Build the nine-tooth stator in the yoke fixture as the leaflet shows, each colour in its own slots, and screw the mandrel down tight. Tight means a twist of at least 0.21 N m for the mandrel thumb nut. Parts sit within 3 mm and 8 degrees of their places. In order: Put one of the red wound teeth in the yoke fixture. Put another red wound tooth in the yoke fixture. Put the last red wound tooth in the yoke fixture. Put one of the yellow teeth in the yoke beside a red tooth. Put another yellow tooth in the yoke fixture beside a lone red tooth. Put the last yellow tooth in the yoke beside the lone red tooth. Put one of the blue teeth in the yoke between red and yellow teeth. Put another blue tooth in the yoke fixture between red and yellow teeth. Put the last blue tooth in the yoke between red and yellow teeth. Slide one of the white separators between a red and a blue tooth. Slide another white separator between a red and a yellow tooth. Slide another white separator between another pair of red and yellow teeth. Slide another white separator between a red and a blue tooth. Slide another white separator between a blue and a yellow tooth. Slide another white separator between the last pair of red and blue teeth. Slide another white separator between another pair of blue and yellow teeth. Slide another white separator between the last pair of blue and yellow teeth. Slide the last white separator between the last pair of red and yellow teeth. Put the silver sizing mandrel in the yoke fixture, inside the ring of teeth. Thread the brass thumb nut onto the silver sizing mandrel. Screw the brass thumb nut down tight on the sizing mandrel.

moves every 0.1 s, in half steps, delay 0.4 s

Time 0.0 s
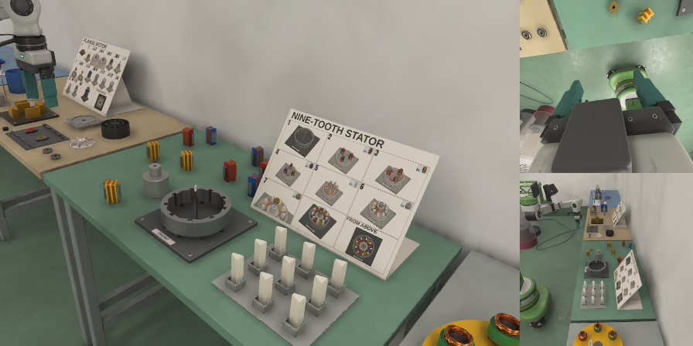C527 R364586502500600500576500435094e289547474

hold
B501501500
B504503500
R500500500 B509506500
B513510500
B517513500
B521516500
B525518500
B529521500
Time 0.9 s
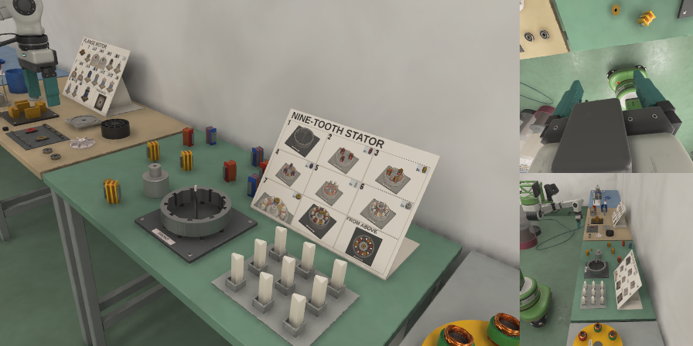C527 R364586506500600500576500435094e289547478

B532523500
B534525500
B536527500
B538528500
B539529500
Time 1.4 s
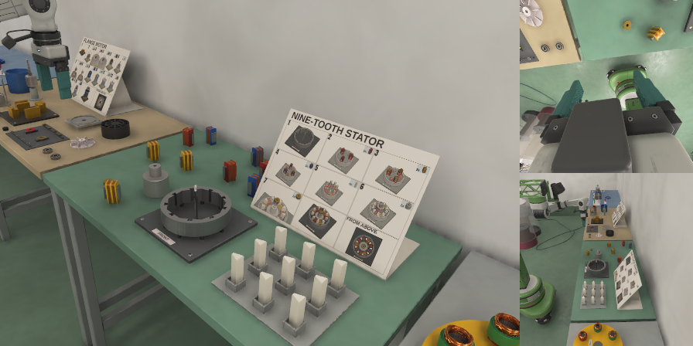C527 R366586524500600500576500435094e291547497

B540529500
B540530500
B540530500
B540529500
B538528501
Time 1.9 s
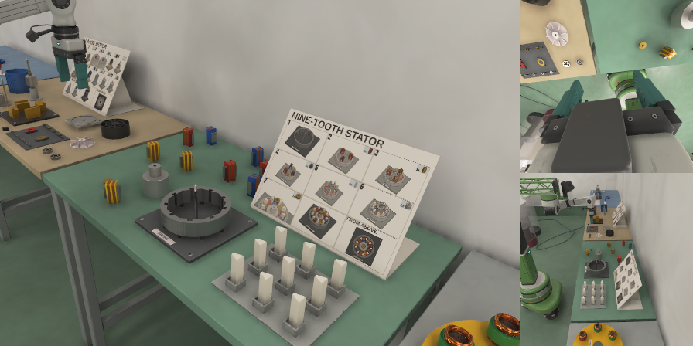C527 R367586551500600500576500435094e292547523

B536527500
B534525500
B532523500
B529521500
B525518500
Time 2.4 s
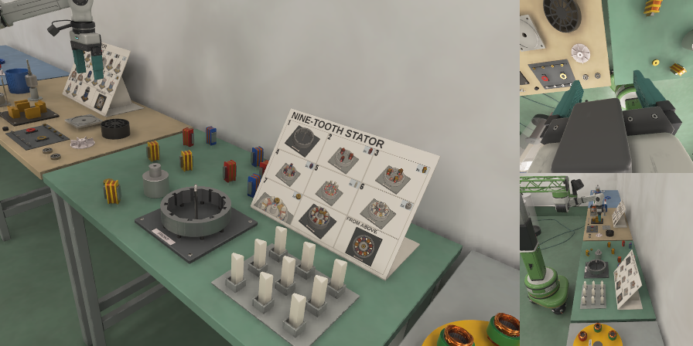C527 R369586577500600500576500436094e294547550

B521516500
B517513500
B513510500
B509507500
B505503500
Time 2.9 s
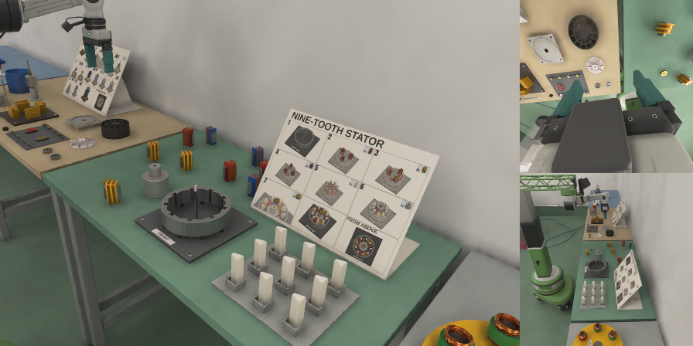C527 R370586596500600500576500436094e295547568

hold
hold
hold
hold
hold
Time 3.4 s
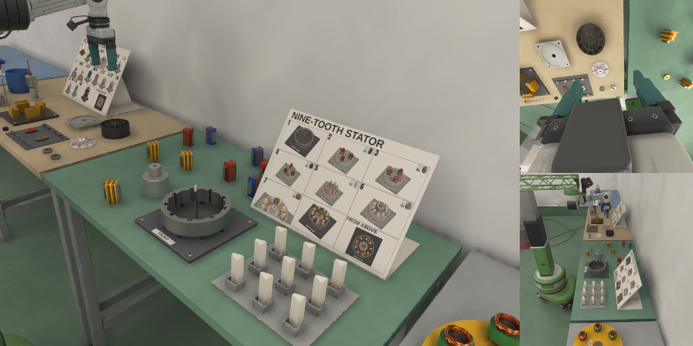C527 R371586601500600500576500436094e296547574

R525514498500498500460e510482512
R554530496500496500460e531462530
R587548495500496500460e558476544
R606560495500494500500e583504549
R616566493500494500500
R619566494502494499461
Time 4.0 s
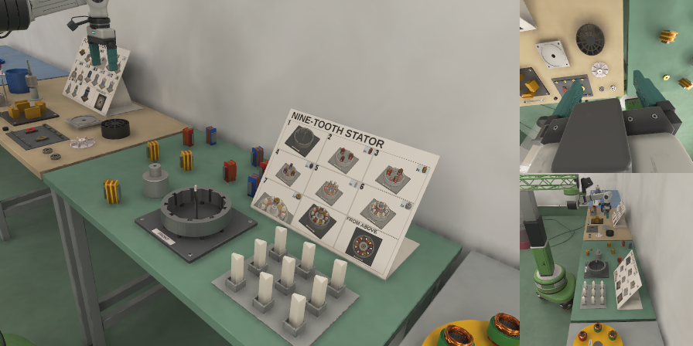C527 R374588601500600500577500436094e298543577

R621566493502494499500
R621568493502492499500
R621570493501492497500e616536515
R619568494501494497500e614542504
R613566495502494499500e610544495
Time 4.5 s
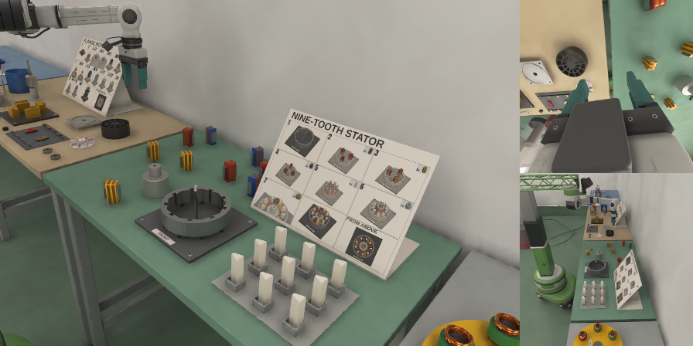C527 R402604600499600500580500440063e324549588

R600566494502494499500e600538489
R568560495
R537552498
R513530501
hold
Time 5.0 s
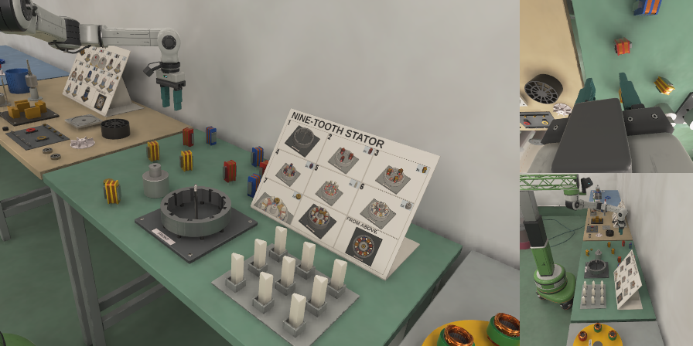C527 R433622598499600500584500445046e354559589

R498500501500498500500
hold
hold
R506520501499502498500
R508540502499504498500
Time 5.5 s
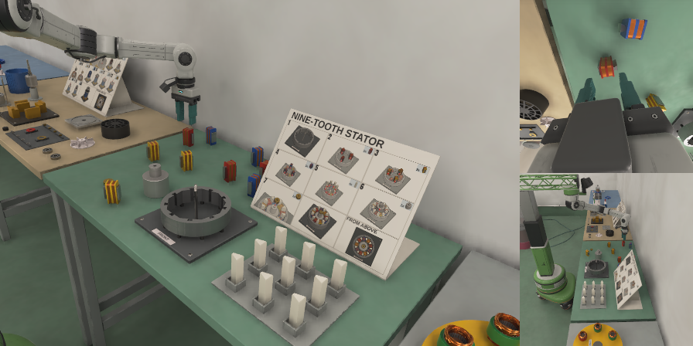C527 R440631598500600500584500446046e359563587

R506548501500504500500
R501538502502502499460
R501522502502500499460
R500506500500500500460
R502500499
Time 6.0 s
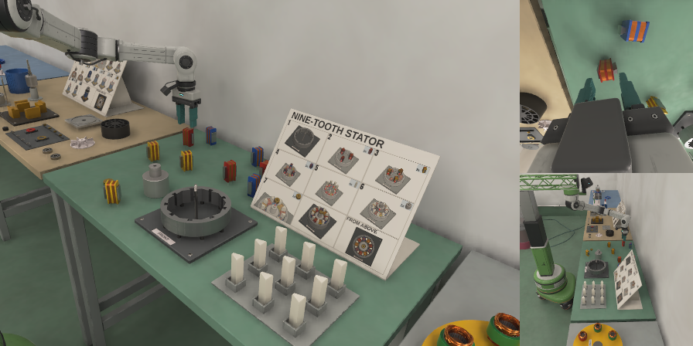C527 R441636598500600499584500445046e361566585

R500498500500500500460
R500498500500500500466
hold
hold
hold
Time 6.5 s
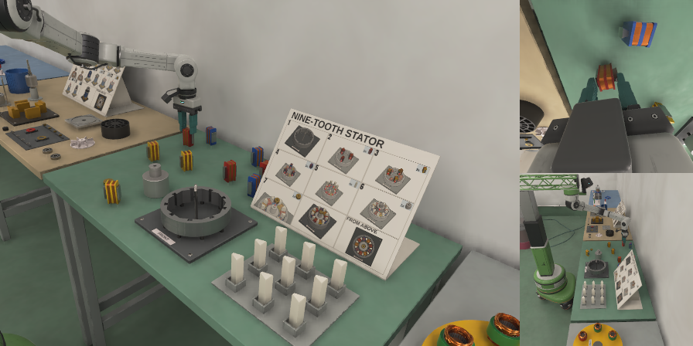C527 R442641599500600500583500445030e361568585

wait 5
R499470498e496480509
R500442496
R502418485500506500500
R504410465500512500500
R507420436500524500500e501464513
R510442406500534500500e510474508
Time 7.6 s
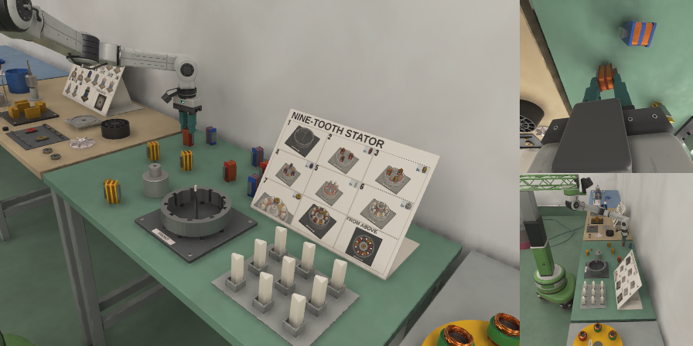C527 R441637598500600500583500445028e360564586

R513468385500540500500e522490501
R514486376500544500500e532502494
R513496371498546501500e542504492
R515498370498548501500
R513498371500548500500
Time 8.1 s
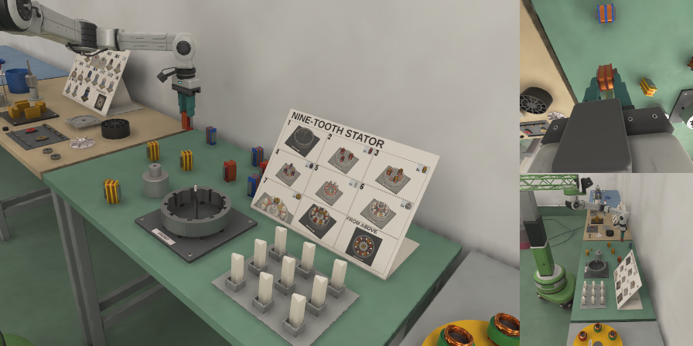C527 R443618583501600500571500429028e361558589

R513498371500546500500
R514498373500546500500
R516498372500546500500e582500469
R515498370498546501500e588498463
R513498371498546501500e592500454
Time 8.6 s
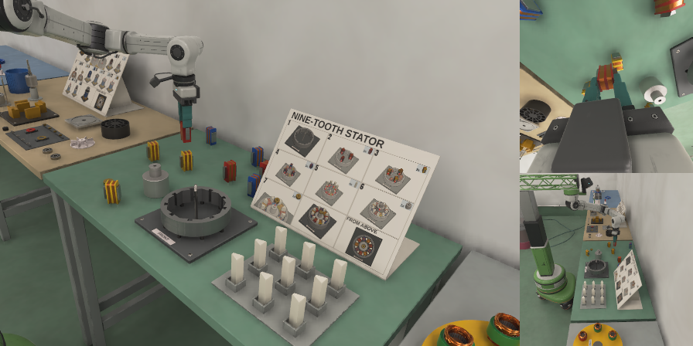C527 R447618549500600500535500406028e375559585

R513498371500546500500e592502447
R513498371500546500500e593500437
R515498370500546500500e592500428
R514498373499546498500e589498420
R513498371499546498500e585496413
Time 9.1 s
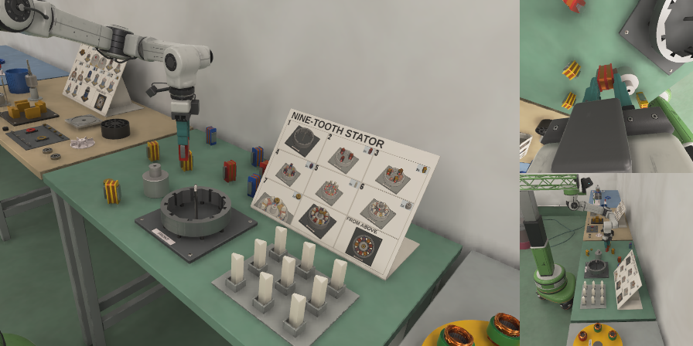C527 R451618515500600500493500400028e399560574

R514498373500546500500e579494408
R513502378500544500500e570494404
R512508391500540500500e555498411
R509518424499526498500e533504436
R505528459499514498500
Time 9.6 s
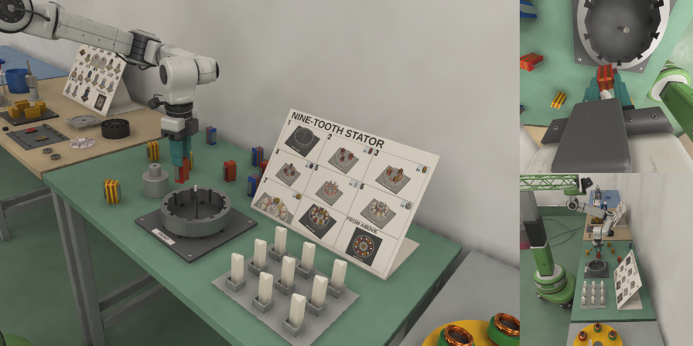C527 R455618481500600500453500412028e422559552

R500520486
hold
R500498500
hold
hold
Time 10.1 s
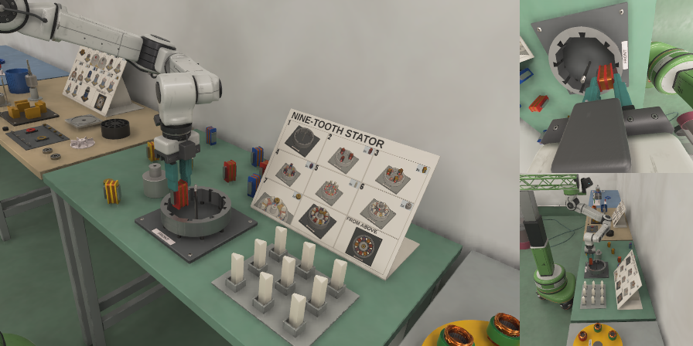C527 R457623460500600501432501427028e430560538

hold
hold
hold
R501498502
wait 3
R494498499
hold
R494498499
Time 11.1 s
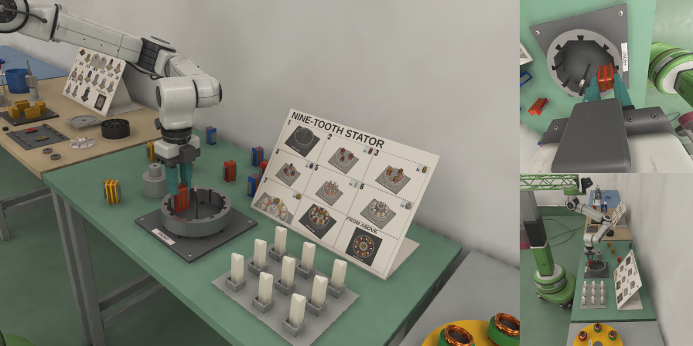C527 R458623460501600500432501427028e430560538

R494498499
R494498499
hold
hold
R499500498
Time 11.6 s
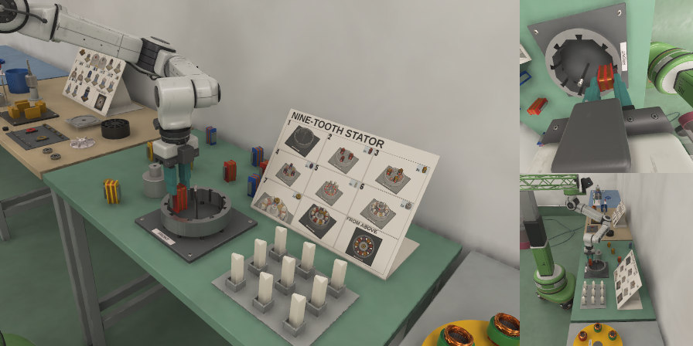C527 R457623460501600500432501427028e430561538

R499504498
R499510498
R500514500
R500514500
R500512500
R499512498
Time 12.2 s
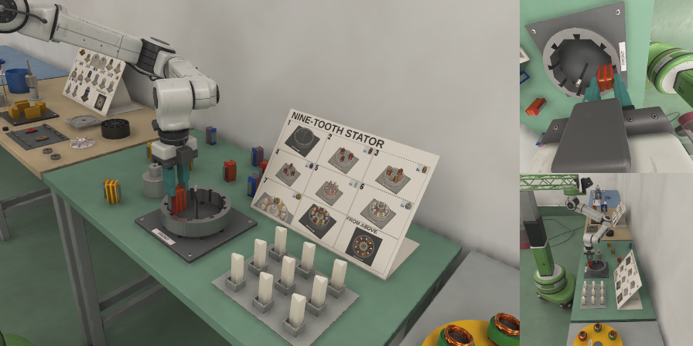C527 R456624460500600500432501427028e430562538

R499514498
hold
R500502500
hold
hold
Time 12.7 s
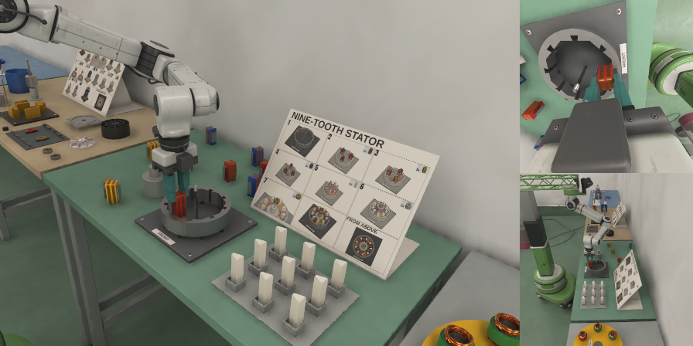C527 R456629460500600500432501427028e429564537

R500514500
R500532500
R500540500e493516497
R500536500500500500514e495512496
R499522498500502500511
hold
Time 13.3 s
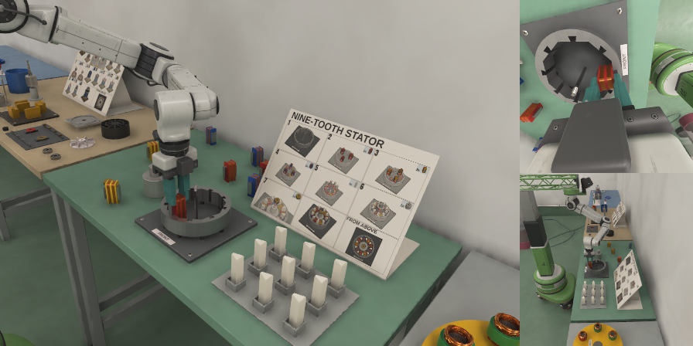C527 R456633460500600500432501427028e428566537

hold
hold
hold
R500494500
R500472500
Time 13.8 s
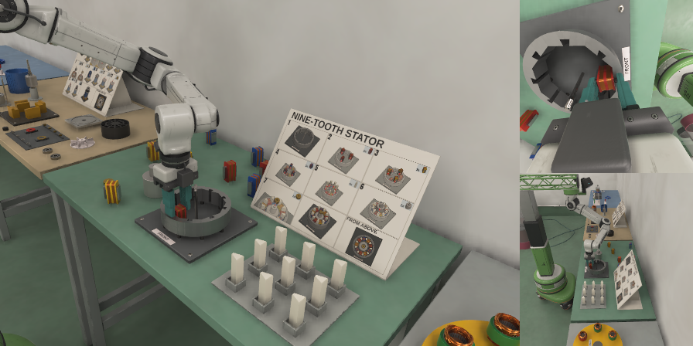C527 R456638459500600500431500427039e427568536

R501444502
R503422505
R507414512e513454518
R532436544500498500500e502458534
R559466579e488470548
R576488599e478480552
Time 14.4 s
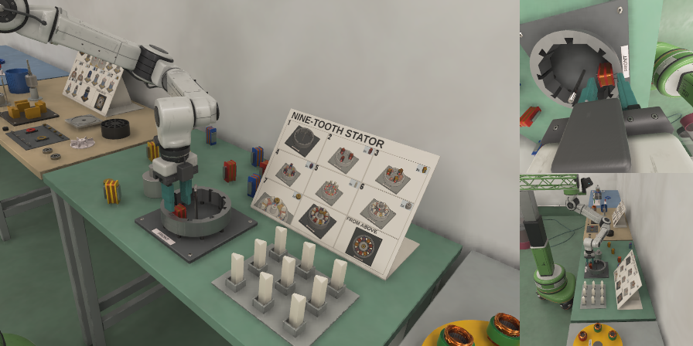C527 R456627460500600500431500427039e429563538

R579496604498498501500e480484543
R581500605e481486538
R581500605500498500500e486486530
R581498605502498499500e493486519
R579500606502498499500e496488512
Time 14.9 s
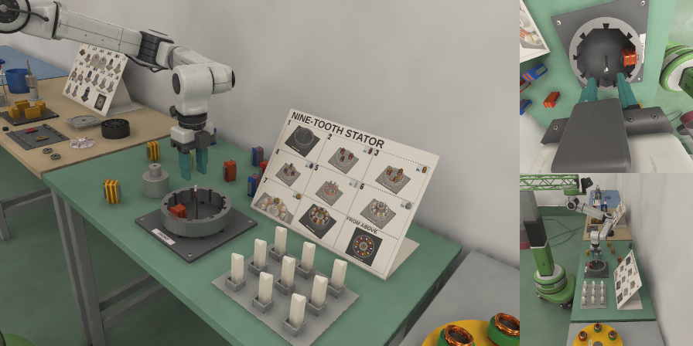C527 R471618479500600500432500426039e426556549

R579500604e502484503
R579500604500498500500e508484495
R579500604e515484483
R578504602502498499500e523488469
R569524587e526498455
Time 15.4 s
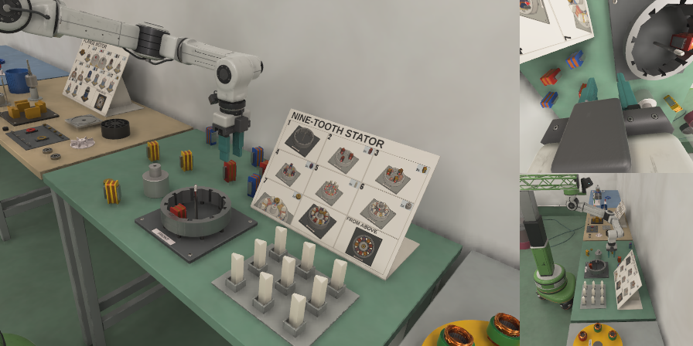C527 R490618505499600500433500425039e424552553

R554548567501498497500e528508447
R532558539
R512552516
R503532501
hold
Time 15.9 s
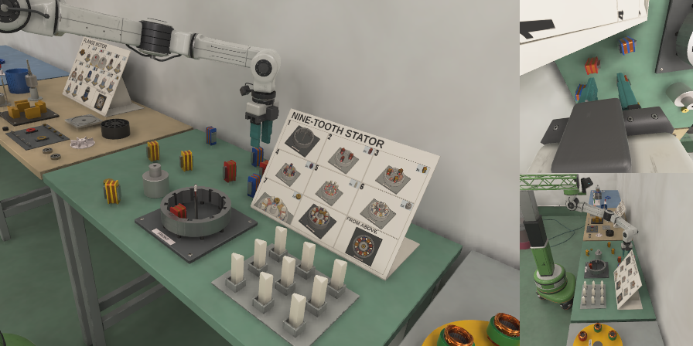C527 R510622530499600499435499424039e431550544

hold
hold
hold
hold
hold
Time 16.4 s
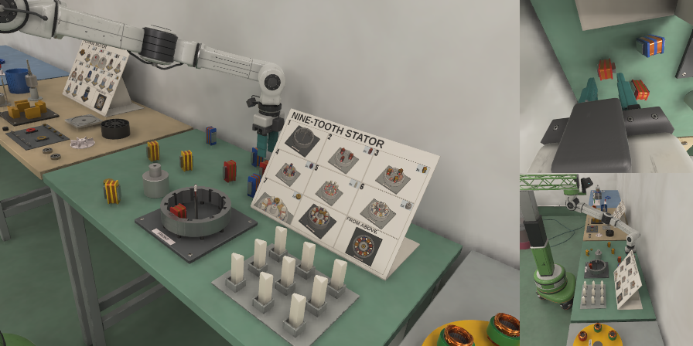C527 R512630534500600500435500424039e432553539

R501500497
hold
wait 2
R498522504500504500500
R497542507500508500500
R497548502
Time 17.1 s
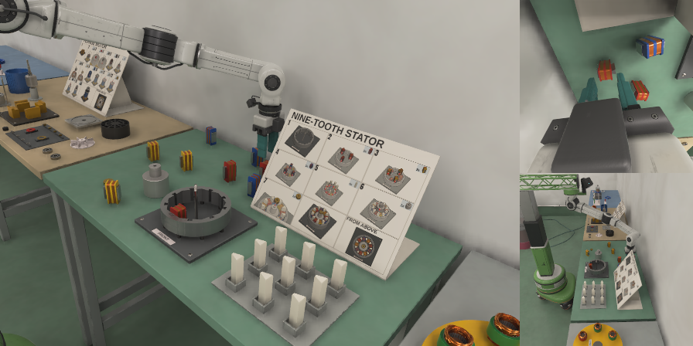C527 R513631534500600500435500424039e432553539

R499538498500502500461
R500524500
hold
R501498502
hold
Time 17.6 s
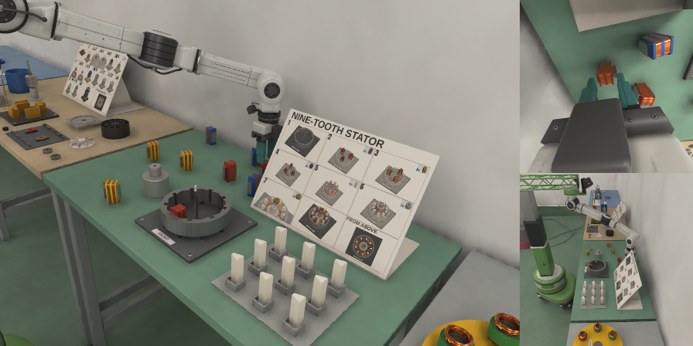C527 R512639534500600500432500426039e433557534

hold
hold
hold
hold
R500472500
